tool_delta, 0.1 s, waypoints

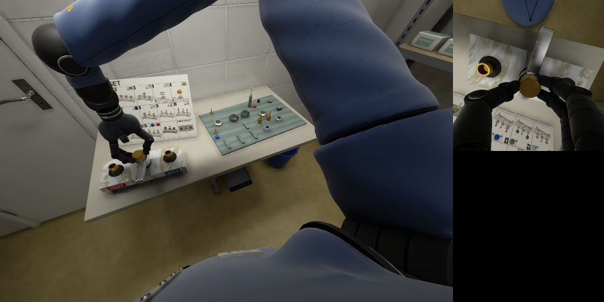R -338 463 376, -1 100 -1, -85 -1 -52, 31, tips 0 -27 176, 15 27 178, -15 27 179. Base. Camera 591, 0 77 64, 100 0 0

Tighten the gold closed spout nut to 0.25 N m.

R501500498501500529485t500519492i500485495m500484494 B500500500
